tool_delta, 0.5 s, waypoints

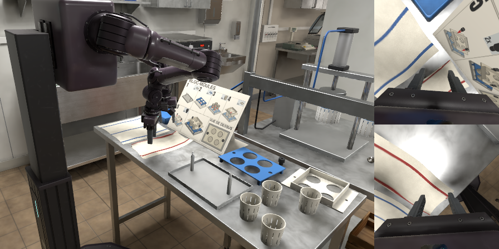R -134 559 1157, -2 100 7, -14 7 -99, 55. L -80 560 1374, 11 99 5, 99 -10 -7, 55. Base. Camera 1501, 2 39 92, 100 -4 0

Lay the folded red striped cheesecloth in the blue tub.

R554464510501491565500 L443466500505484435500 B500500500
